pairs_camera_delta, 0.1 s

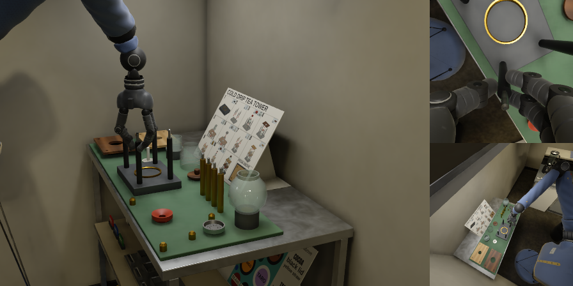R -243 2 1519, -1 95 30, 99 5 -13, 8, tips 0 -16 177, 15 15 178, -15 15 178. Base. Camera 643, 1 -95 -31

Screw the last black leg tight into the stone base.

position x=+0 y=+0 z=+0 rotation rx=+0.0 ry=+0.9 rz=+0.4 grip=-8 thumb thumb_x=+0 thumb_y=+0 thumb_z=+0 index index_x=+0 index_y=-2 index_z=+0 middle middle_x=+0 middle_y=-1 middle_z=+0
